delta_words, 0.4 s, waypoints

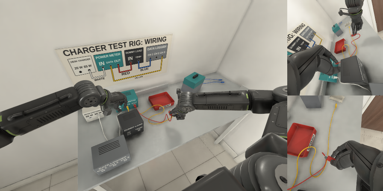R 166 537 416, -59 75 30, 81 57 15, 3, tips 13 34 103, 19 50 105, 4 49 105, -8 36 47, -18 35 43. L -102 413 351, 7 100 7, -64 10 -76, 6, tips 13 -26 105, 13 -52 105, 5 -37 62, -8 -34 55, -18 -33 50. Base. Head -23 43. Camera 665, 0 68 73, 100 0 0

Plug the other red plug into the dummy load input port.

R left 69 down 5 near 53 tipnear 6 ccw 4 tipleft 17 close 3t501516493i499491497m500491496r500500500l501499501 L right 2 down 10 near 1 close 1t500499500i500500500m500500500r500500500l500500500 B500500500 E500500
